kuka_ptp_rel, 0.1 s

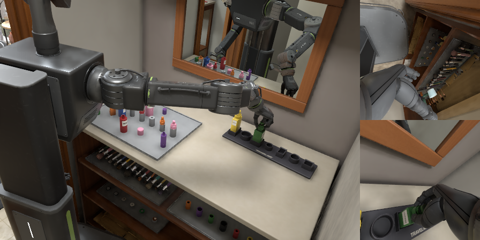R joints 94 76 -117 74 57 -53 81, 503 -634 926, 5 0 -100, 44 -90 3, 16, tips 13 24 104, 21 50 105, 4 55 105, -9 36 47, -18 36 43. L joints -54 7 2 97 107 -49 55, 146 114 714, 64 -73 22, -5 25 97, 81, tips 13 10 103, 18 -89 104, 3 -90 105, -11 -90 102, -24 -88 86. Torso joints 745. Base. Camera -605 -594 1621, 80 23 -56, 32 -94 8

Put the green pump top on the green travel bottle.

R: PTP_REL {A1 -1.93, A2 -4.63, A3 1.11, A4 -6.81, A5 3.52, A6 -6.01, A7 6.10}
R: GRIP(1.4)
